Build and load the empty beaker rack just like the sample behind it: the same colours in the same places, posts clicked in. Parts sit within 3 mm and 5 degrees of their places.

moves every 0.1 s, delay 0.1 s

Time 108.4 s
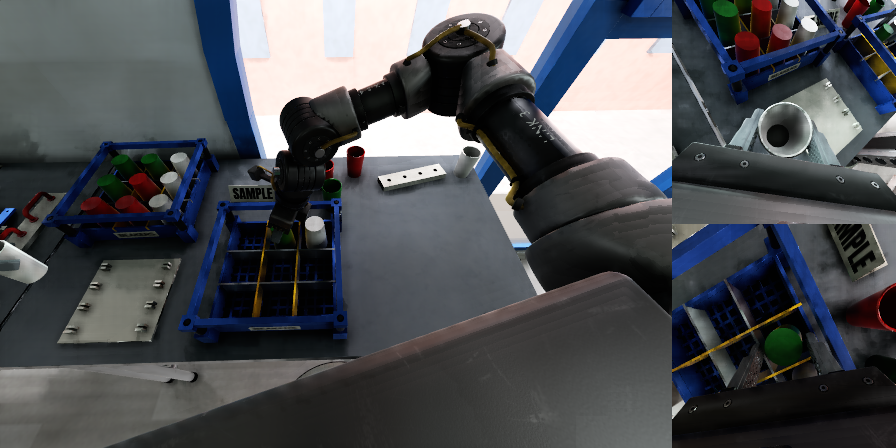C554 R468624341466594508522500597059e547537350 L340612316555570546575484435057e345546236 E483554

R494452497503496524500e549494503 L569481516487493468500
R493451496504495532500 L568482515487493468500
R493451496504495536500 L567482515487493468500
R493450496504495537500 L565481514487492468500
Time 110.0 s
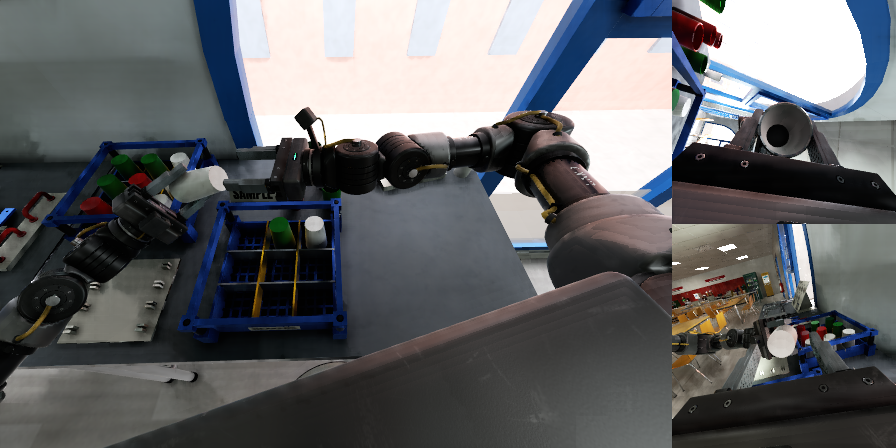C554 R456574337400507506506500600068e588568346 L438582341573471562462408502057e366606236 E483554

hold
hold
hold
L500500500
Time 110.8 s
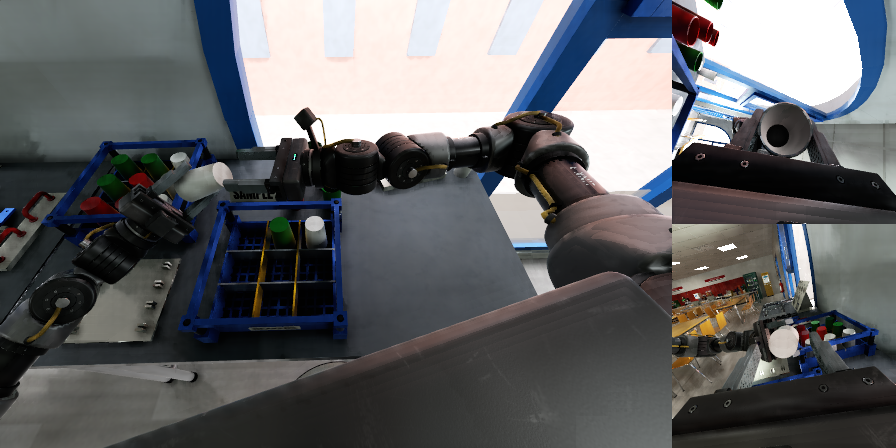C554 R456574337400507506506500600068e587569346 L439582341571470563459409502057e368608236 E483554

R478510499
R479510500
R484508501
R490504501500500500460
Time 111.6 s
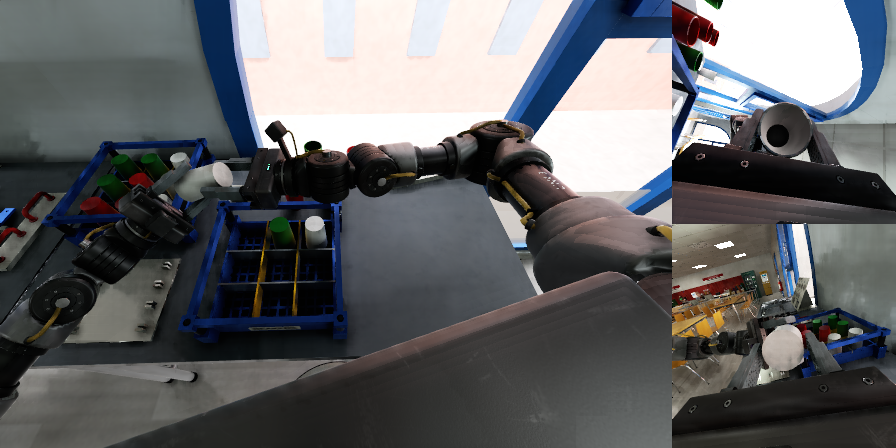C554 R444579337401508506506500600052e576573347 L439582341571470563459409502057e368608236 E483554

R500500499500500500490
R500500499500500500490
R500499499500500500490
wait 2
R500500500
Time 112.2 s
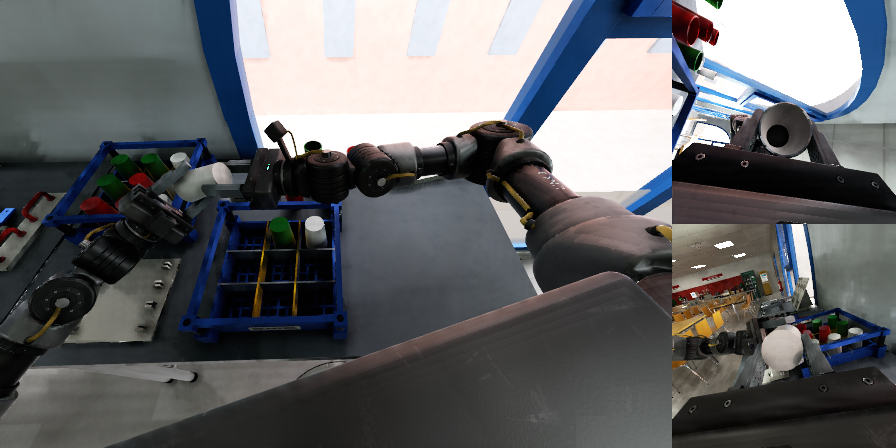C554 R444579337401508507507500600047e576573347 L439582341571469563459409502057e368608236 E483554

hold
hold
L500500500500500500520
hold
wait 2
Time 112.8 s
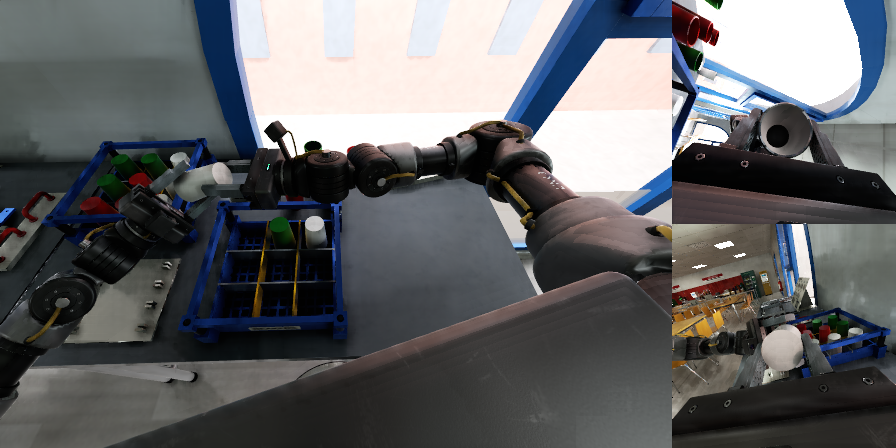C554 R444579337401508506506500600047e575573347 L439582341571470563459409502070e368608236 E483554

hold
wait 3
L501500493
L500499480
R507498498501500499500 L498499468501500501500
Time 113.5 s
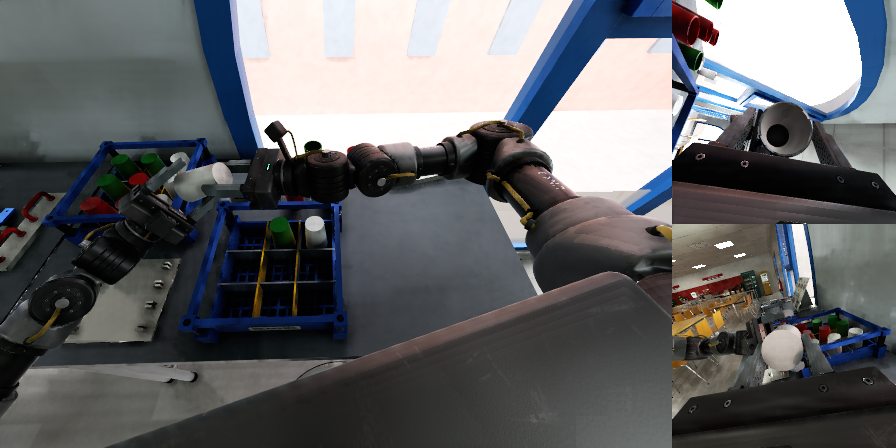C554 R444579337401508506506500600047e576573347 L439582340571470563459409502077e368608235 E483554

R519495495501499497500 L497499459502500502500e485487464
R528498492502495491500 L496498461505499505492
R532506489504491483500 L495497471510499511500
R534515486506487475500e516441505 L493496484515499516500
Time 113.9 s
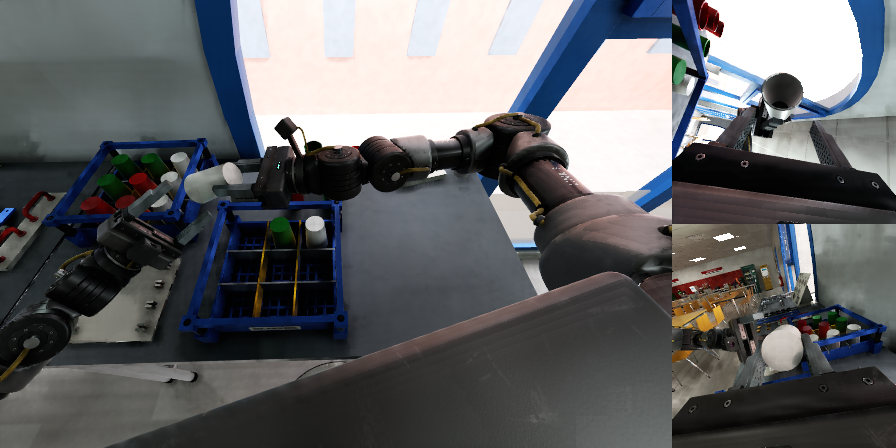C554 R451579335401514504503498600047e582568348 L438582325572470563463407499074e362603222 E483554

R536522484508485470500e508434504 L490496494520498521500
R538525484509484467500 L488495500524497525500
R540525483509484465500 L488494502525497527500
R542525483508484464500 L488494503525497527500
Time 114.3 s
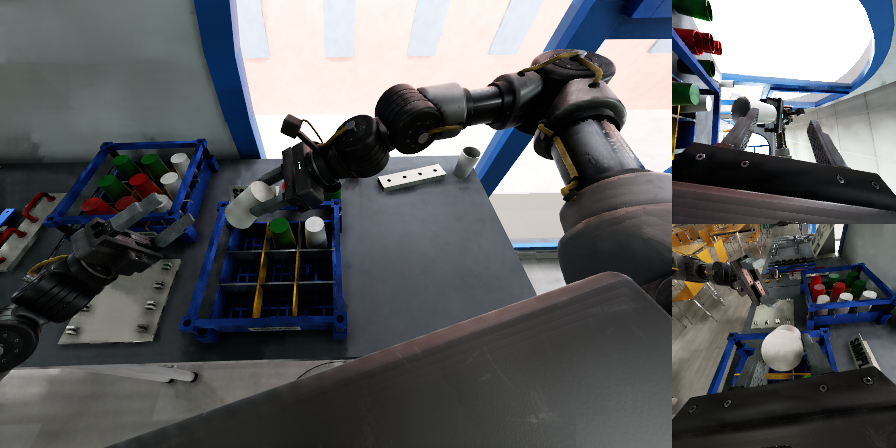C554 R466587328415551488481490598047e586544349 L434581321578476558492405471069e357595219 E483554

R542523484508484465500 L488494503525497527500
R538523487508485468500e464456496 L488494504525497528500
R533524490507487473500e463468496 L489494504525497527500
R523530494505491481500e469490500 L488494503525496527500
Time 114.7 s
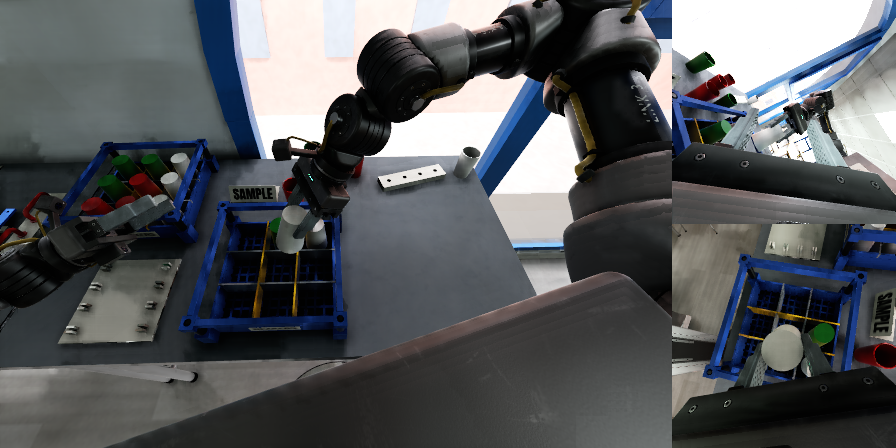C554 R483597322453586481455495589047e575523348 L428578322583488555530426439069e352585221 E483554

R513540497502495490500e476513504 L488494503525496527500
R506541499501498496500 L489494504523497526500
R502532500 L490495505521497524500
R501520500 L491495504518498520500
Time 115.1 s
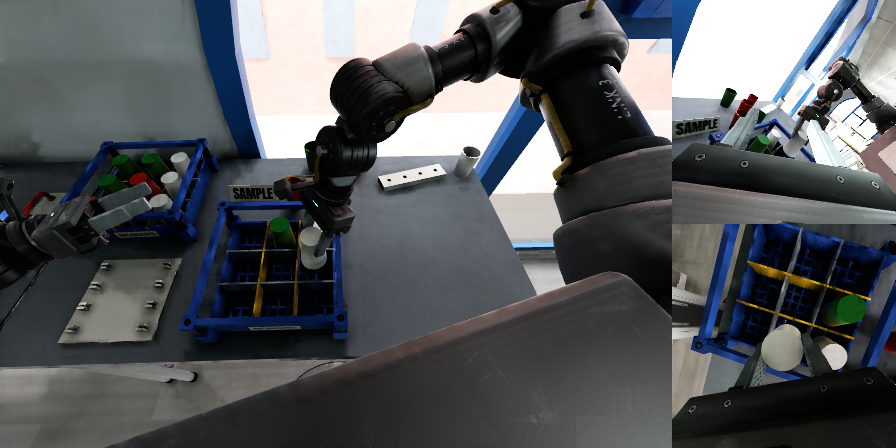C554 R490612320471594482447500585047e566525349 L423575324582500557554469422069e349577221 E483554

L493496502513499514500
L496497501508499508500
L499499500504499504500
R500500500 L500500500
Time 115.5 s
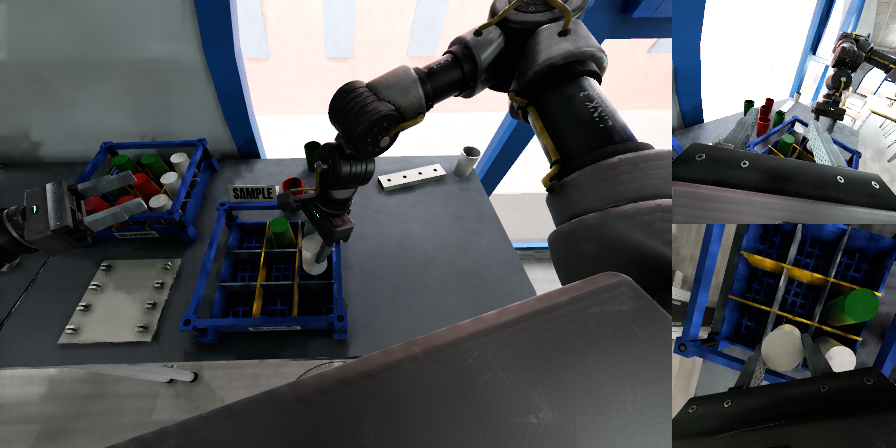C554 R490617320471594482447500585047e565529350 L420574325580507560560499420069e347573221 E483554

hold
hold
hold
R499510500500500499500
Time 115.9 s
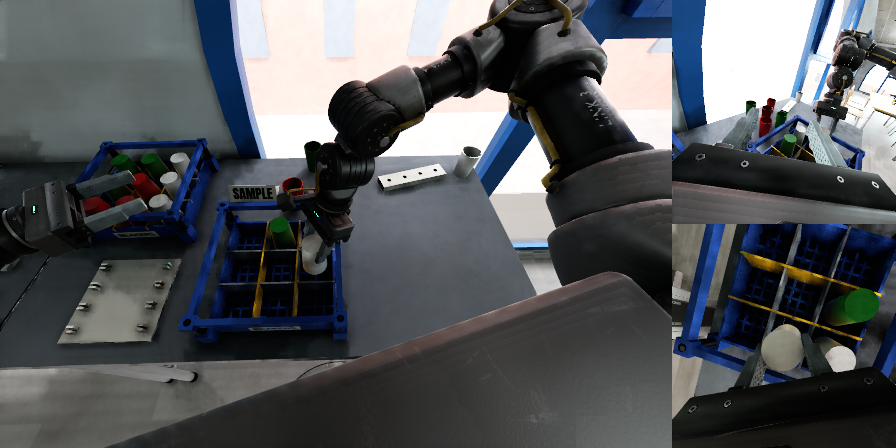C554 R490617320471594482447500585047e565529350 L420574325580507560560501420069e347573221 E483554

R498520500
R498524500
R499522500
R500516500
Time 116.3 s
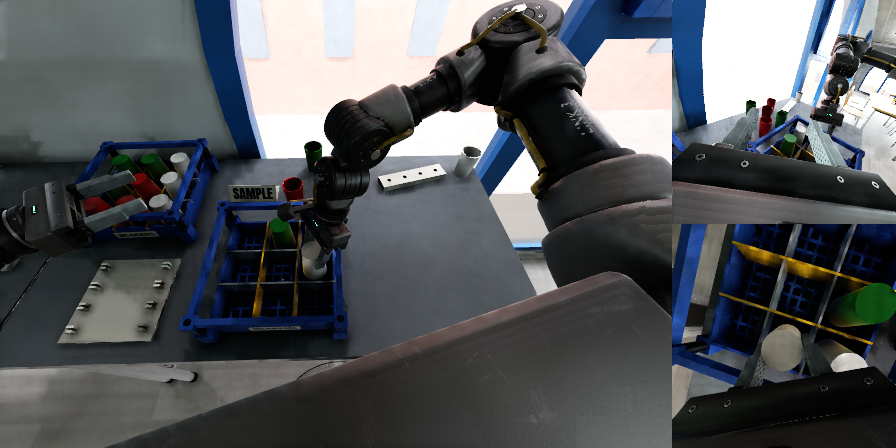C554 R489625320472594482447500585047e562535351 L420574325580507560560501420069e347573221 E483554

R501510500
R501505500
hold
hold
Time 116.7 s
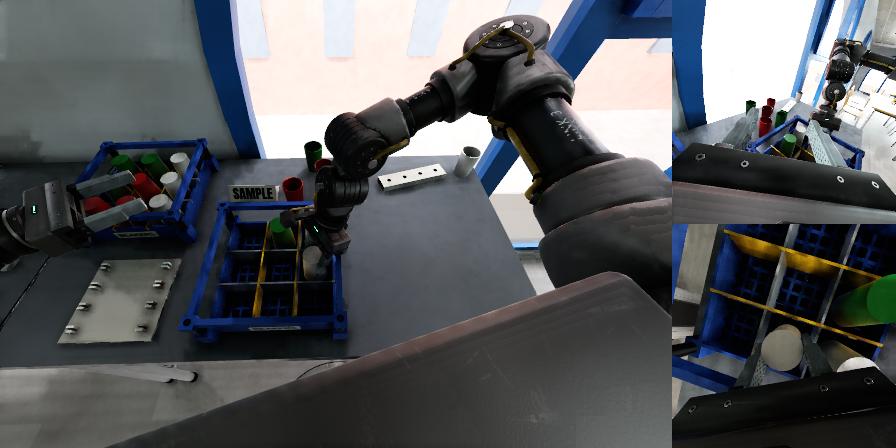C554 R489629320472594482447500585047e562539352 L420574325580507560560501420069e347573221 E483554

R500500500500500500514
R500500500500500500513
hold
hold
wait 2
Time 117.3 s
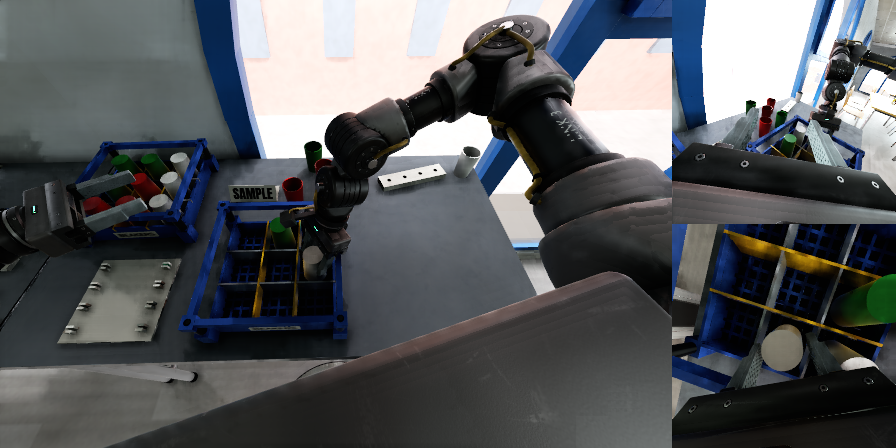C554 R489629320472594482447500585060e562539352 L420574325580507560560501420069e347573221 E483554

R500498499
R500487499
R501474501
R502464505500502500500e509470496
R504461511500506501516e515468494
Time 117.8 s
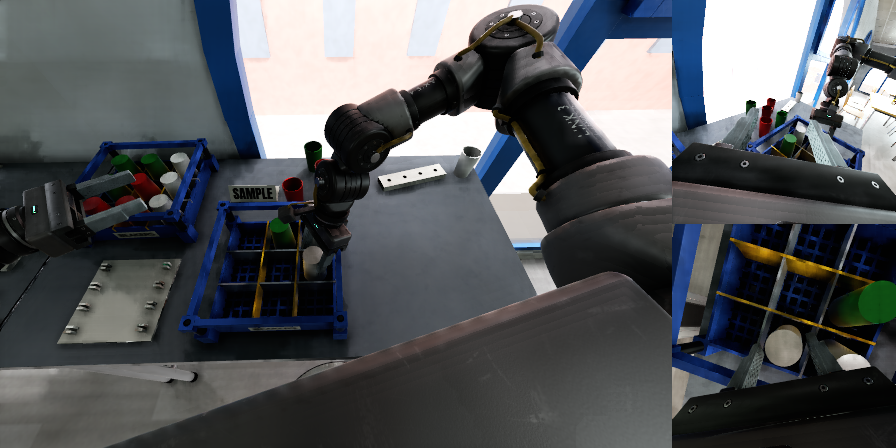C554 R489624320472594482447500585060e563535351 L420574325580507560560501420069e347573221 E483554

R509470523501513504500
R515482536502521506500
R521492548502527507500
R524496558502531509500
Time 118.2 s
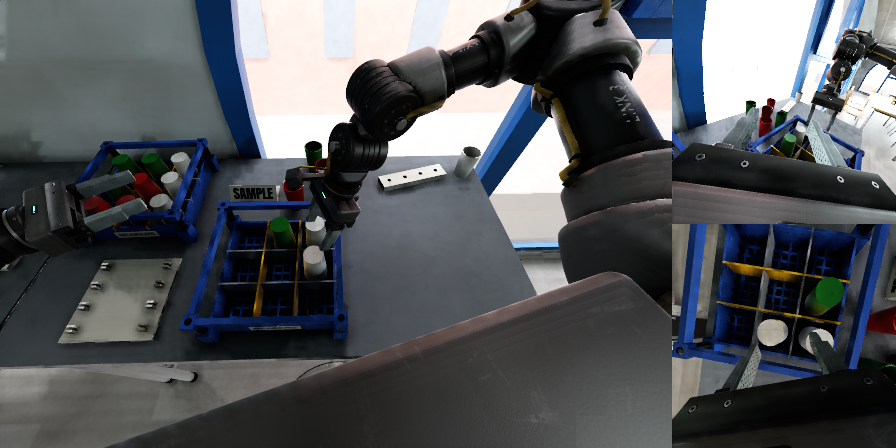C554 R493611330464593490464496593075e575526349 L420574325580507560560501420069e348573221 E483554

R525499562502533509500
R525500564502534509500e541514490
R525499563502534509500e535510489
R527499562503534509500
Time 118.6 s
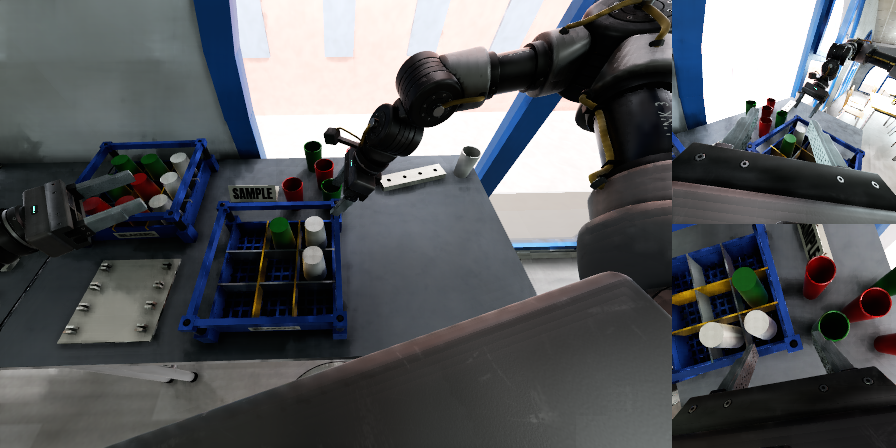C554 R503610355453587512511493599076e595532345 L420574325580507560560501420069e347573221 E483554

R527500562503534509500
R528500562503534509500
R527500560503532509500
R524502556503530508500
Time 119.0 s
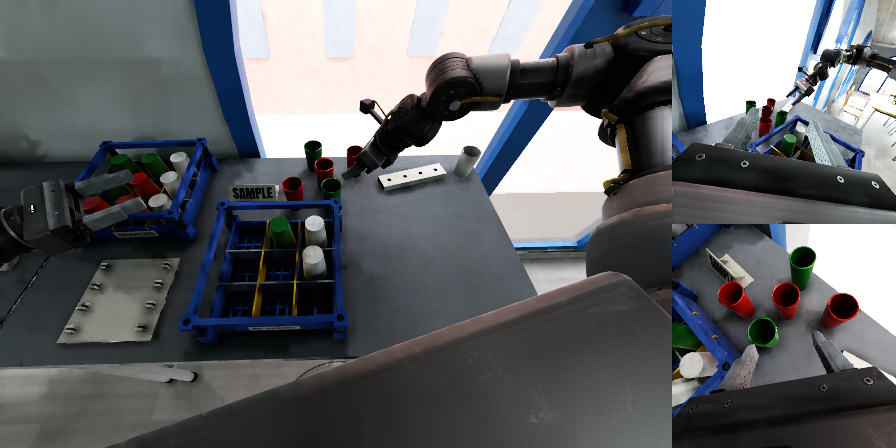C554 R515609382455580539559495581076e605536341 L420573325580507560560501420069e347573221 E483554

R517511546502523506500e495509503
R509519534502515504500e491513506
R501522521501508502500e490515506
R497520511501504501500
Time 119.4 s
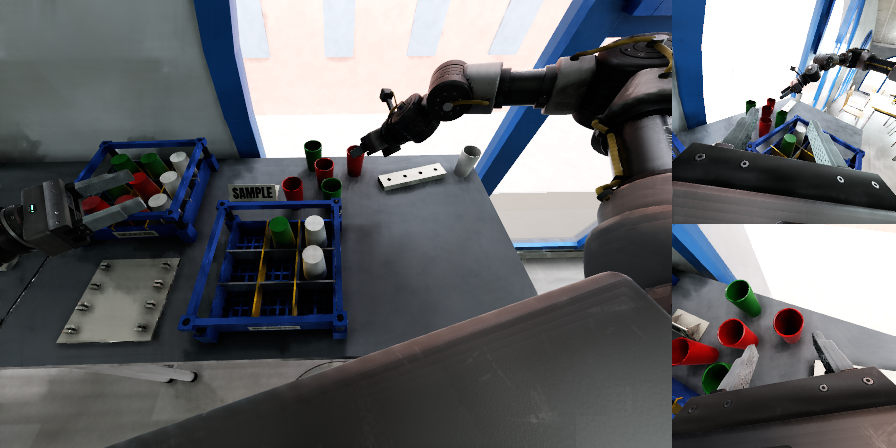C554 R523614402463575555583500556076e604541342 L420573325580507560560501420069e347573221 E483554

R496512504
R498504501
hold
hold
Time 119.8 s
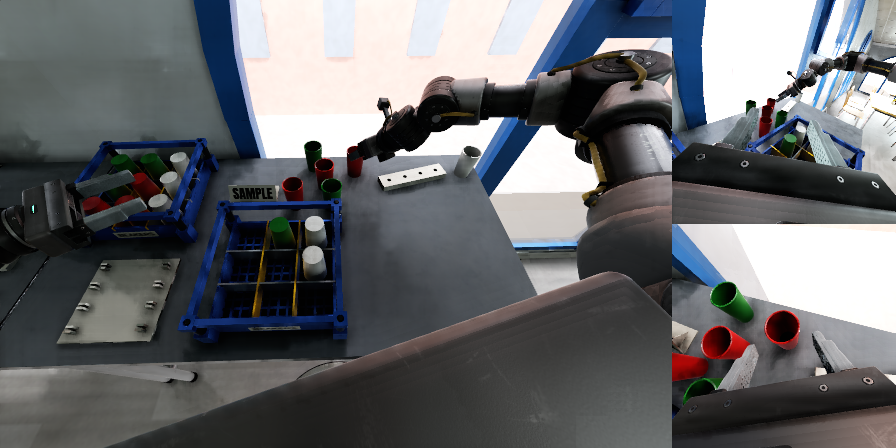C554 R522619405465574557585500553076e602545343 L420574325580507560560501420069e347573221 E483554

hold
R495507506
R491515513
R488522517
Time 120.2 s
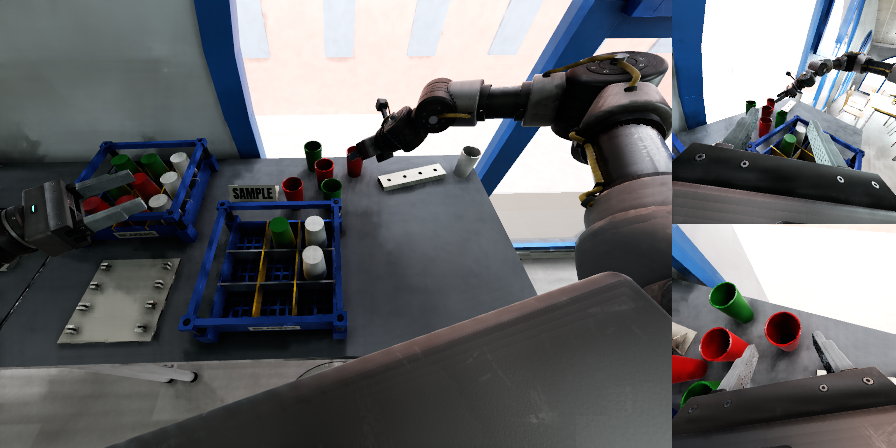C554 R521621407465574557585500553076e601546344 L420573325580507560560501420069e347573221 E483554

R488524517
R490521514
R494515511500500500460
R496509507500500500460
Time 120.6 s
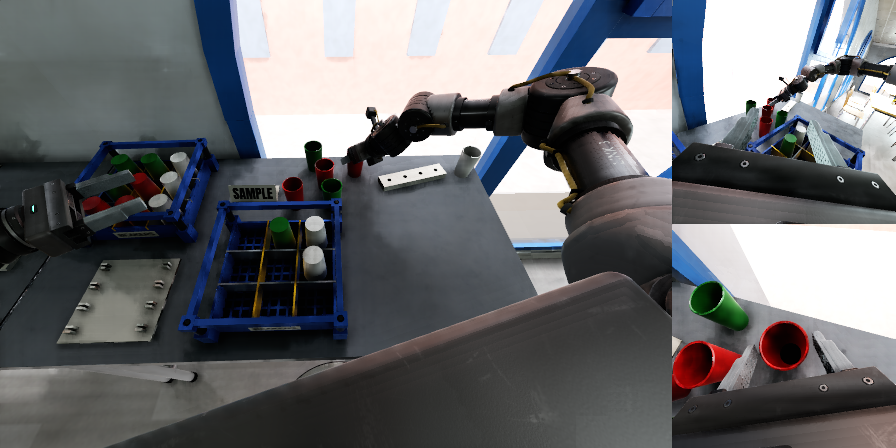C554 R517631413465575557585500553076e593552347 L420574325580507560560500420069e347573221 E483554

R498504504501500500460
R499501501501500500460
R500501500500500500490
R500501500500500500490
R500501500500500500490
hold
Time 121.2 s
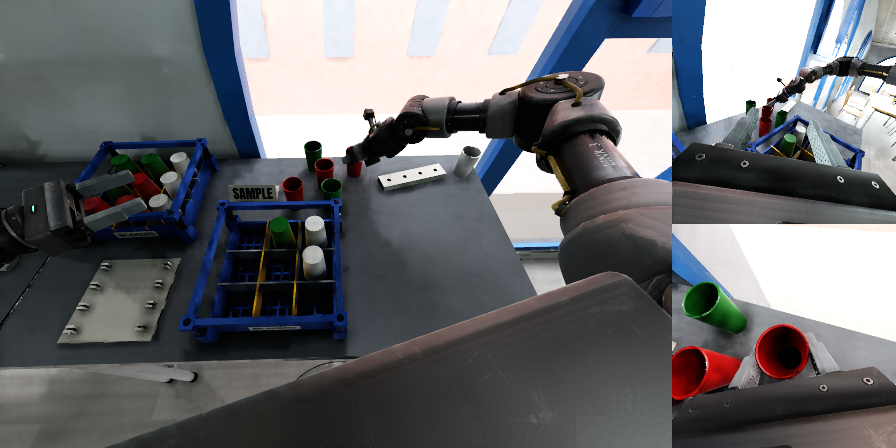C554 R516632415465574557585500553056e590554348 L420573325580507560560501420069e347573221 E483554

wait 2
R500489501 L507493502
R500475501 L515487504
R499460499498500503500e507475499 L530490509
R498454494496500506500 L544497512
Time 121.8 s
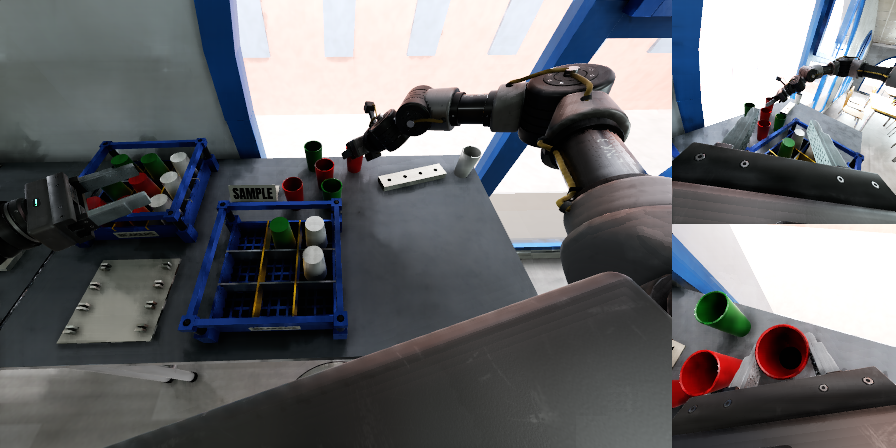C554 R516625415464574557585500553056e591551347 L424570326580507560560501420069e348573223 E483554

R494460485491499512500 L553500515
R490472475486499519500 L557500516
R487480467482499525500 L558501516
R485482462480499530500 L558501516e527518551
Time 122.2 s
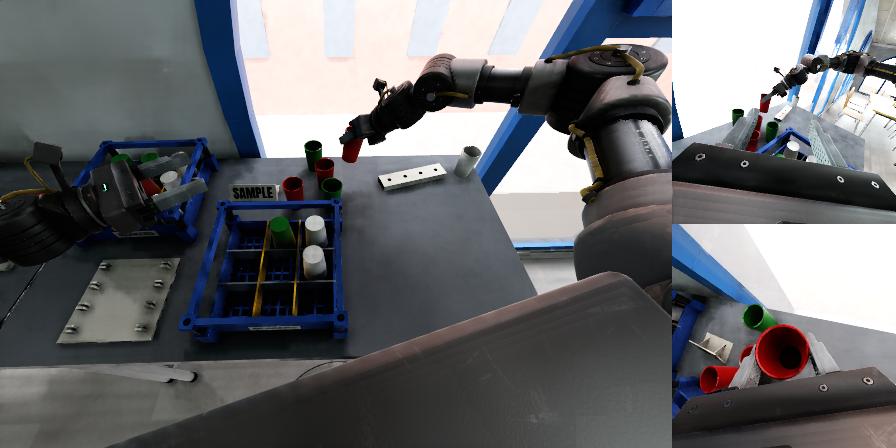C554 R512610407448573545582526551056e599544345 L447570333580507560560500420069e354583241 E483554

R484480460479498532500 L557501516
R485480460478498532500 L554501515
R485480460478498532500 L548503514
R485479461478498532500e521529483 L540505514
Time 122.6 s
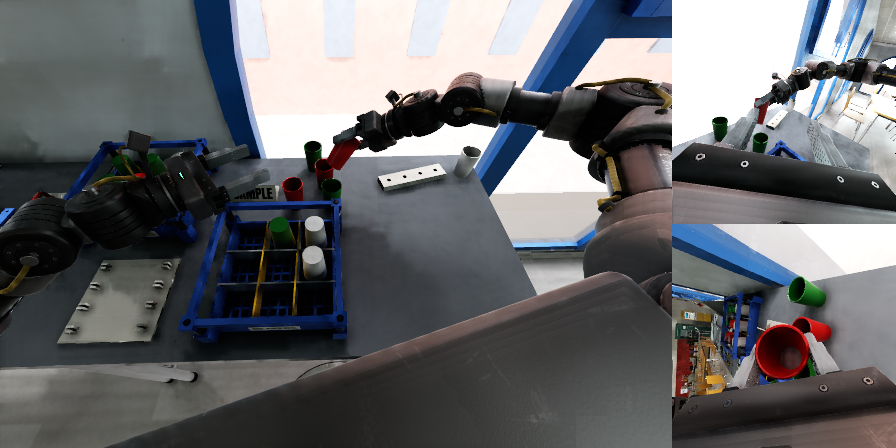C554 R505602390419553524558573536056e611552338 L471571340580507560560501420069e367591262 E483554

R486478463479499532500e517528484 L528507512
R486476463478499533500 L518506509
R487476463478499533500 L508504504
R488476463479499532500 L502501501
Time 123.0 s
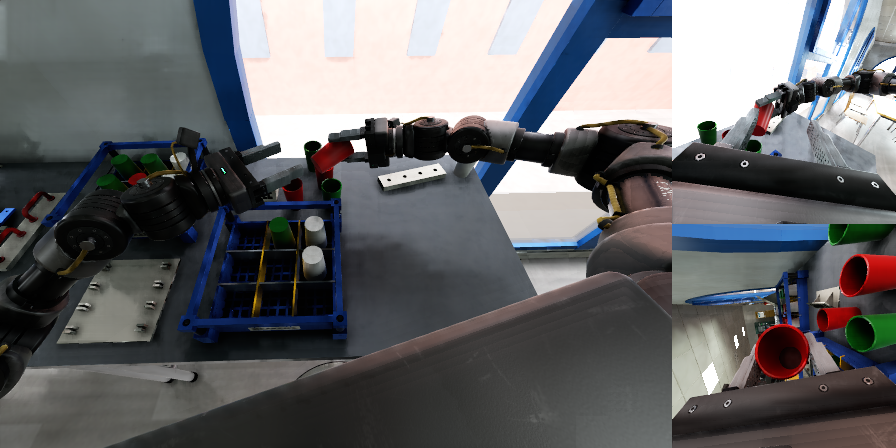C554 R499592375402516512517598509056e619564331 L482573344580507560560501420069e377596273 E483554

R490478465480499530500
R491481470482499527500
R494486478486499521500
R496491485491499515500
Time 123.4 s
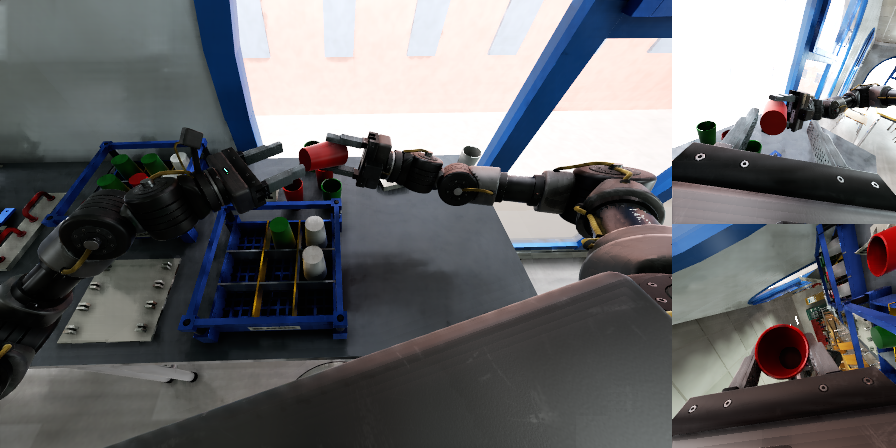C554 R495584361403479511477595481056e619580326 L482574345580507560560501420069e378596273 E483554

R498495493495500508500
R499498497
hold
hold
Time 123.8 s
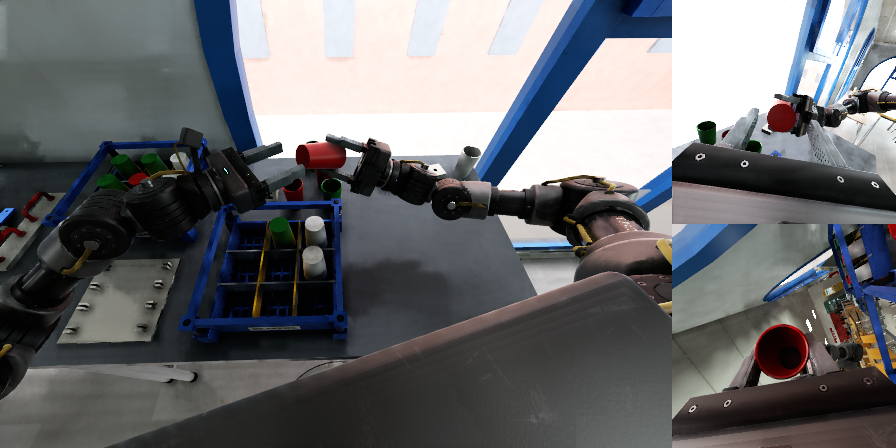C554 R495582359406470513467591475056e617586324 L482574345580507560560501420069e378596273 E483554

hold
L505503504500500499500
L511506509501500498500
L516508512501500498500
L518508513
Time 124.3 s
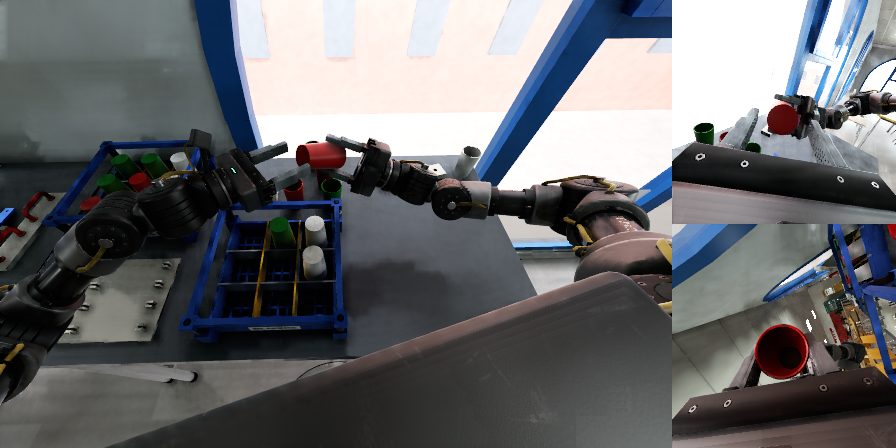C554 R495582359406470513468591475056e617586324 L485575347580505560560500420069e381598274 E483554

L515507511
L511506507500500500460
L506504504500500500460
L503501502500500500460
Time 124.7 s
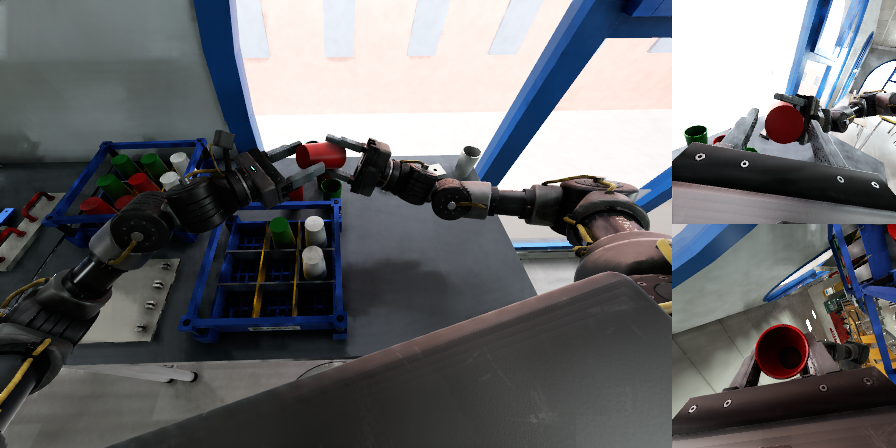C554 R495582359406470513468591475056e617586324 L491578351580504560560500420069e387602277 E483554

L501500501500500500460
L501500500500500500460
L501500499500500500490
L500500499500500500490
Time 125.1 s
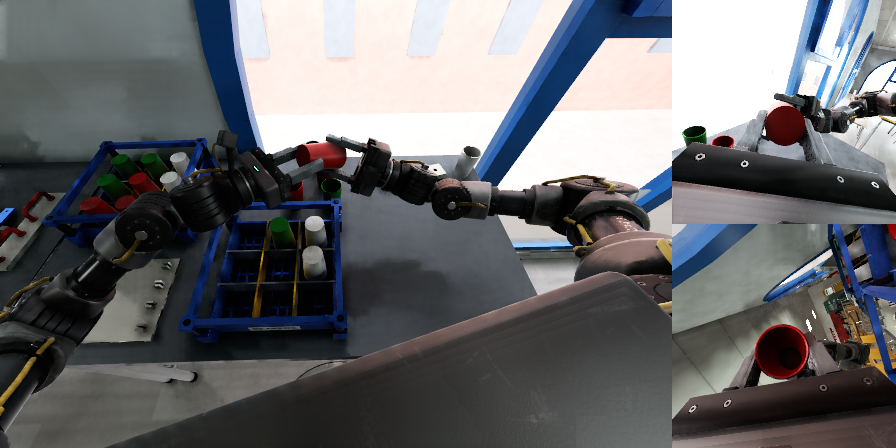C554 R495582359406470513468591475056e617586324 L492578352580504560560500420047e388602278 E483554

L500500500500500500490
L500500500
hold
hold
R500500500500500500520
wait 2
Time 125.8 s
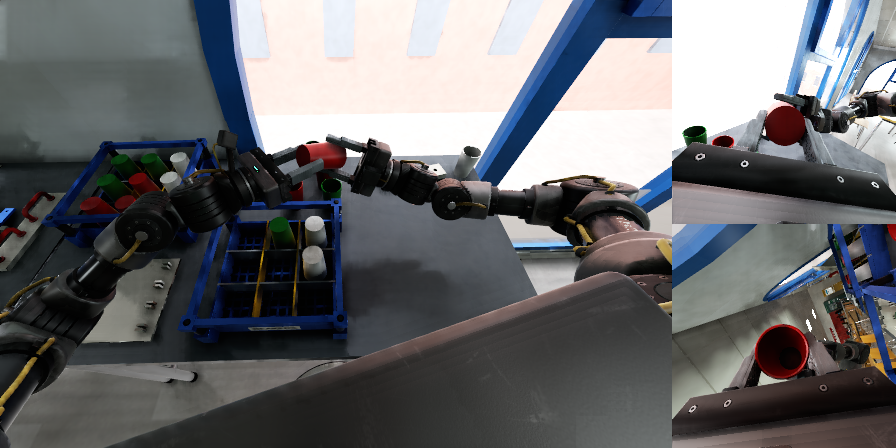C554 R495582359405470512468591475061e617586324 L492579352580504560560500420047e388602278 E483554

hold
hold
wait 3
R503500494
R510500484
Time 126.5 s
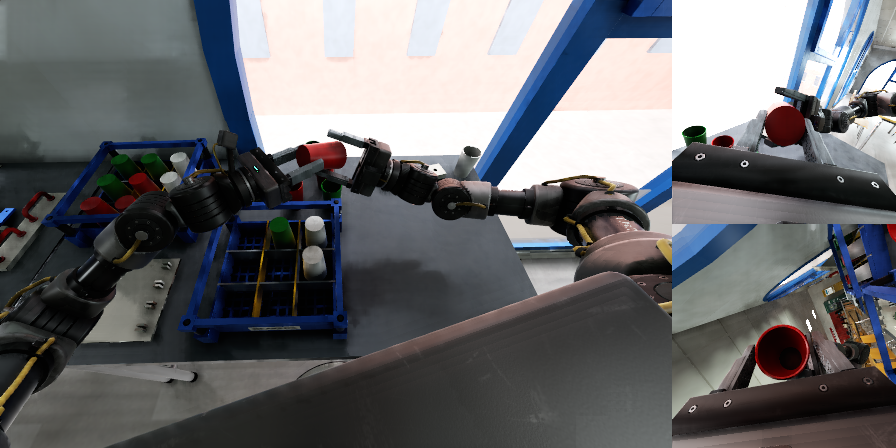C554 R495582358406470512468591475076e617586324 L492579352580505560560500420047e388602278 E483554

R517501474e519493487 L496498495500500501500
R522501468501500499500e524488484 L488496487499500503500
R521503471504500495500 L482499480495501507500
R515505482507499490500 L482506477490502514500
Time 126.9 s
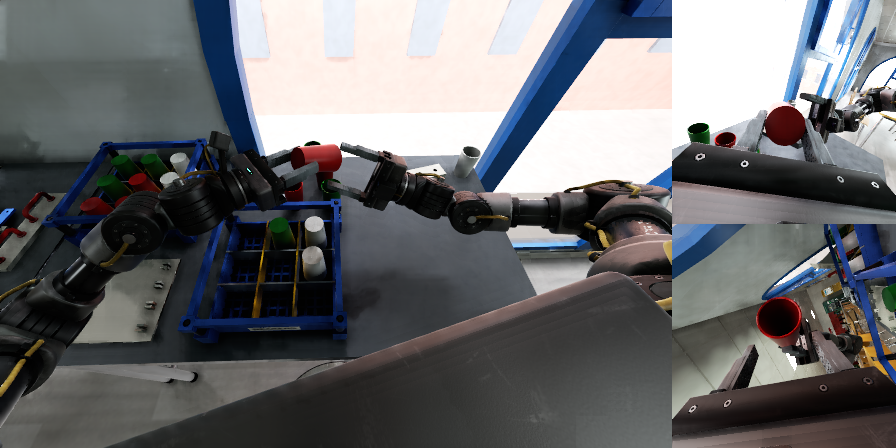C554 R502583347405471512469592476076e624584319 L488578348580508560560501420047e385601277 E483554

R506508497510498484500 L483515475485503521500
R500511511513498478500 L484522474481503527500
R496513521516498473500 L482525473479502530500
R494513526518498469500 L480526472479502531500
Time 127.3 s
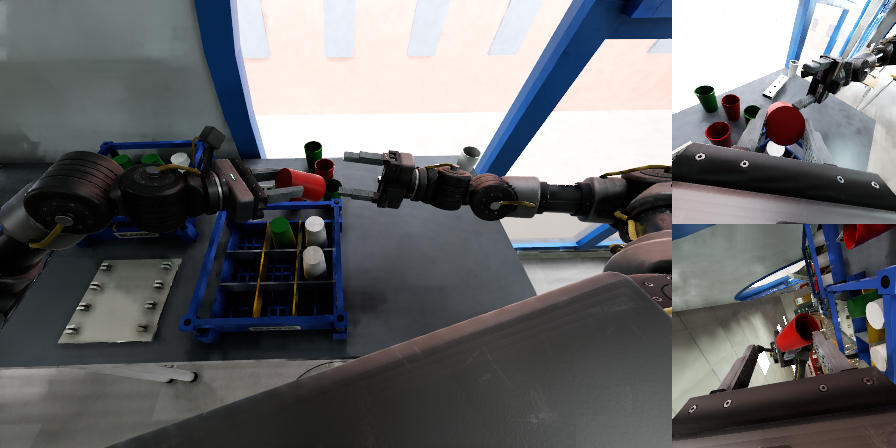C554 R505587347400496508495600492076e631574317 L481585337573545551557501418047e376580282 E483554

R494513527519498468500 L480525471479502531500e515425531
R493512529519498468500 L480523469479502531500
R494512531519498468500e471466531 L480524472481502528500e525425520
R495512530519498468500 L484526477485502522500e525437513
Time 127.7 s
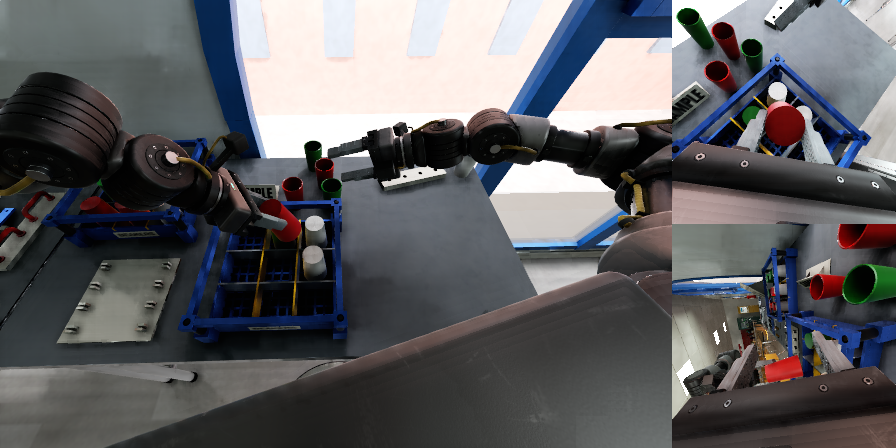C554 R502592360408538510539590520076e625561327 L473595325546584530554501416047e381550295 E483554

R496511529519498468500 L488531485490501515500e519465509
R496511529519498468500 L493538492495500508500e514502509
R496512531519498468500 L497538498498500503500e505518506
R497514531519498468500 L499530500e503523504
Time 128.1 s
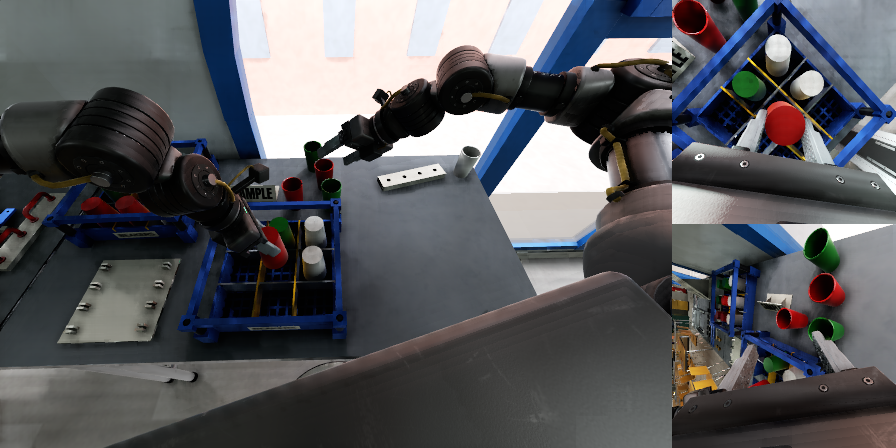C554 R500597373433571523572554543076e609547340 L469610320529594518553500415047e389535299 E483554

R498518529517499470500 L500519500e501517502
R497522527515499475500 Le499505500
R497529523511499481500
R496533519507500488500 L501499500
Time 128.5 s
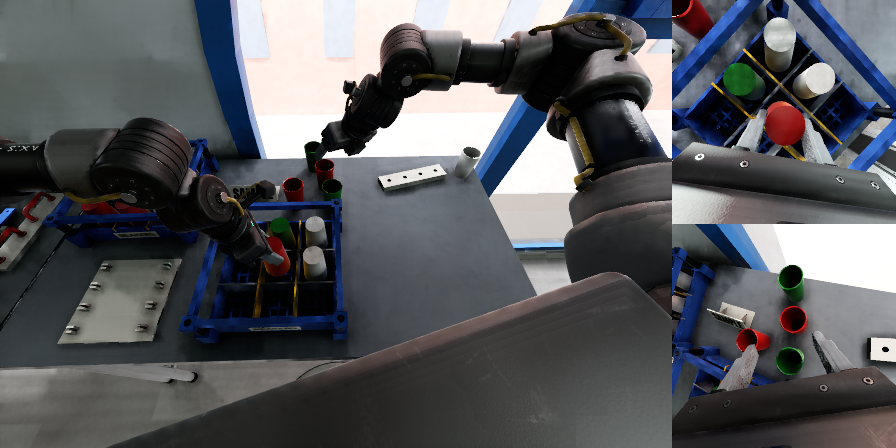C554 R499604386464584540584510553076e586536349 L469616320529594519553500415047e390541300 E483554

R495532514504500493500
R496529508
R496519504
hold
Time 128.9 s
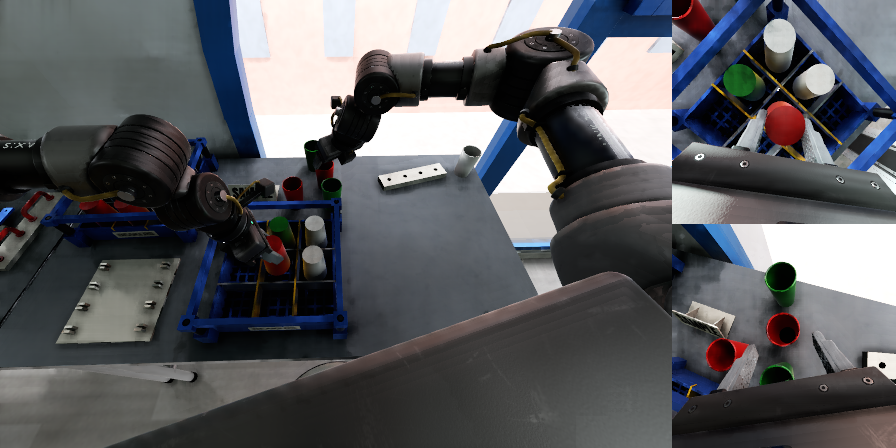C554 R498616391472585544585500553076e576541351 L469616320529594518553500415047e390541300 E483554

R500502499
hold
hold
hold
R498510504 L499509499499500499500
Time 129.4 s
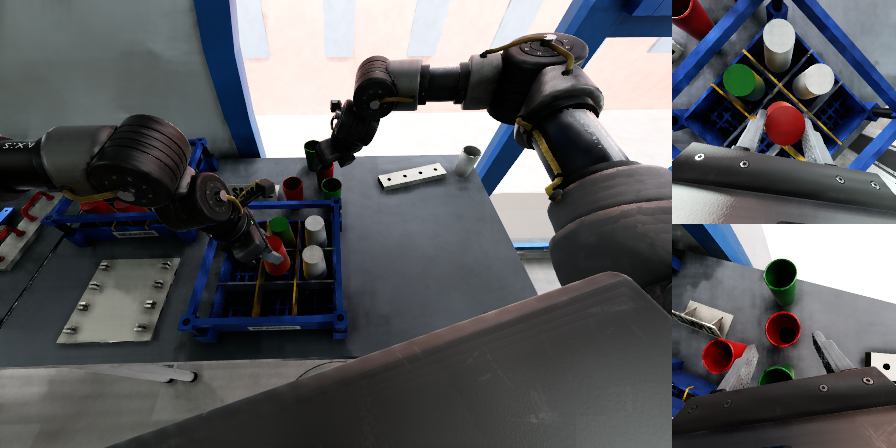C554 R497617391472585545585500553076e576543351 L469616320529594518553500415047e390541300 E483554

R495520508 L499518498
R492527512 L498523500500501499500
R490527514501500500500 L499522501
R491524512e485513500 L500517500
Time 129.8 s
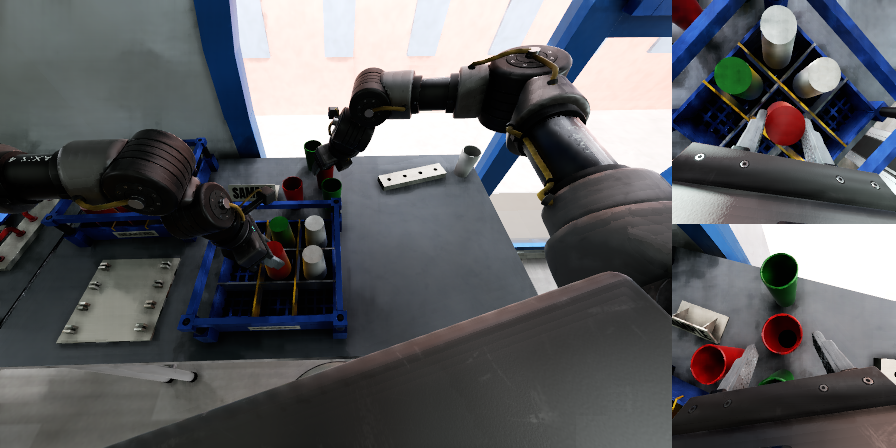C554 R495625394472585544585500553076e573548351 L469622319530594517552499415047e388547300 E483554

R493518509501500500460 L500510499
R496511505500500500460 L500505499
R498505502500500500460
R499501501500500500460
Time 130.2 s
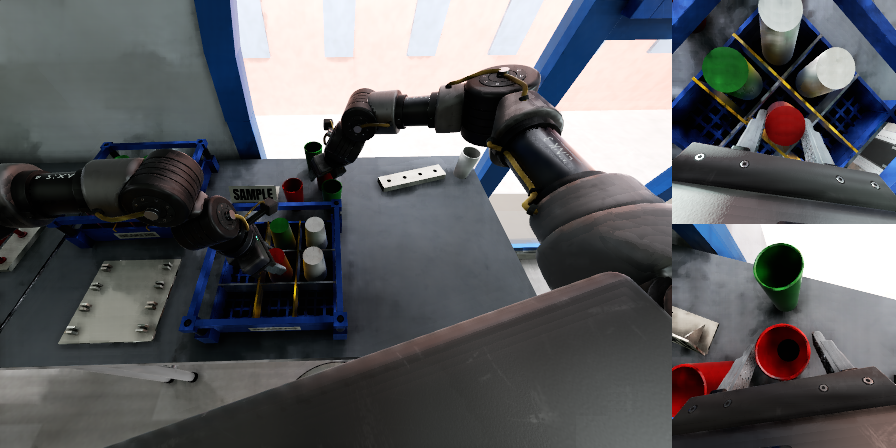C554 R492634399472585545585500553069e568554352 L468629320530594518552499415047e388552300 E483554

R500501500500500500460
R501501500500500500490
R501501500500500500490
R500501500500500500490
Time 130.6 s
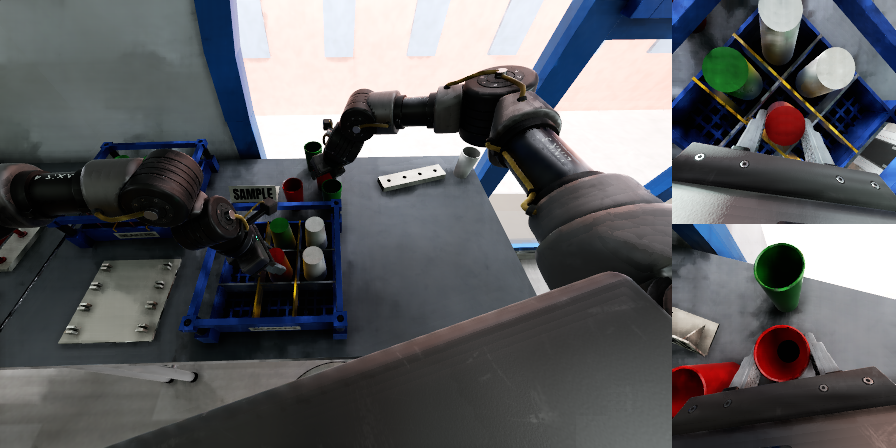C554 R492634399472585545585500553056e568554352 L468629320530594518552499415047e388552300 E483554

hold
R500501500
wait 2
R500488500 L501501500500500500514
R500473499
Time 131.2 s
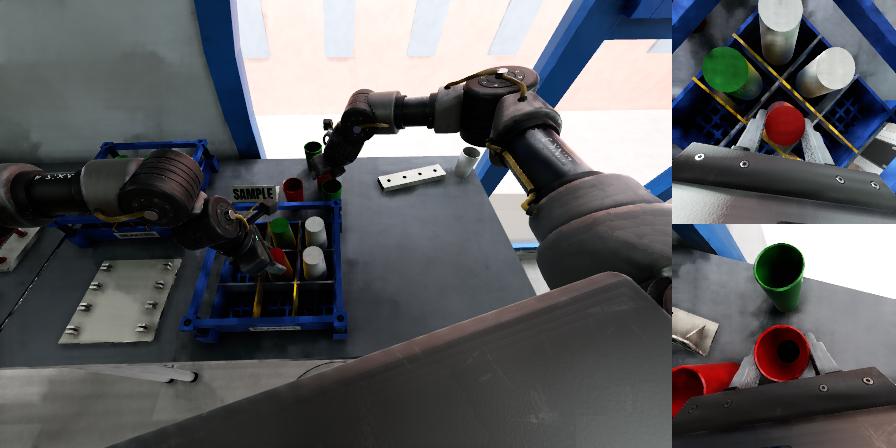C554 R492634399472585545585500553056e568554352 L468629320530594518552499415047e388552300 E483554

R499456499499500502500
R499448497496500505500 L500497499
R499450490491500512500 L499486500
R499460481487499519500 L500474501501499499507
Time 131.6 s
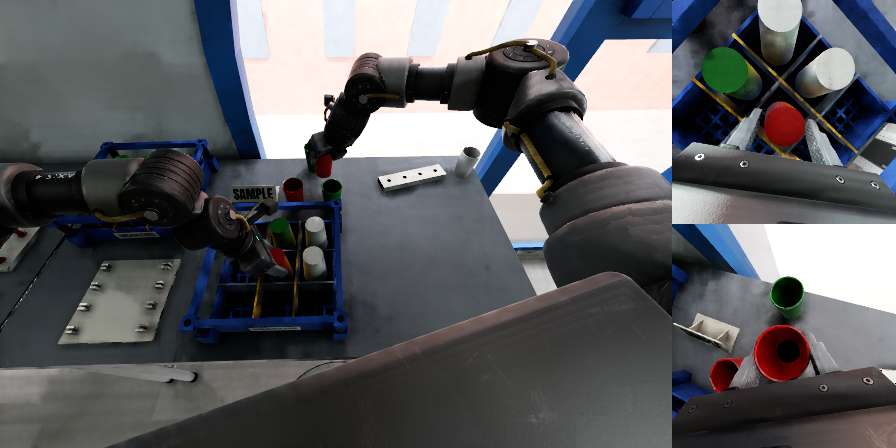C554 R492615398467585542585507553056e571545351 L469628319531594518552499415061e389552300 E483554

R500471475483499525500 L503463505504499495500
R500478472479499530500 L507456510508499489500
R499483470478498532500 L509454516513499480500
R498483470478498533500e546534482 L510453522517498473500
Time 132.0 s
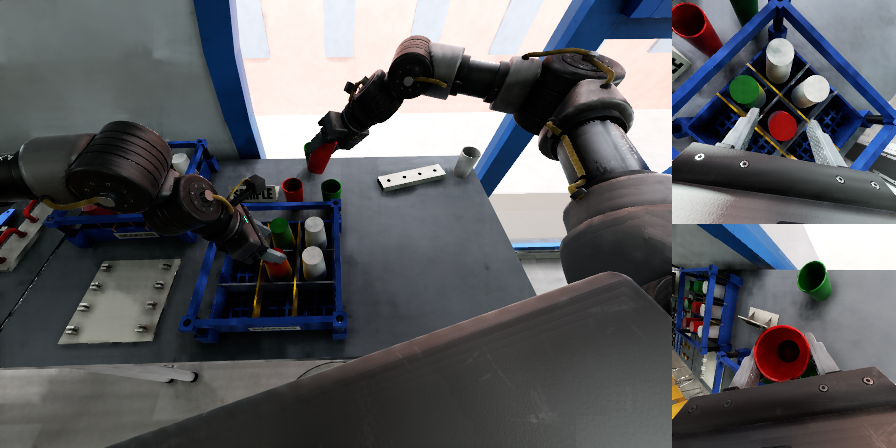C554 R491604387436574520573550546056e589547348 L470611323541588526553500415068e383545297 E483554

R498482470478499532500e541533480 L510452524520498471500
R499481471478499532500 L511450525521497470500
R502480473478498533500 L511449524521497469500
R504480474478498533500 L510450524521497470500e486551470
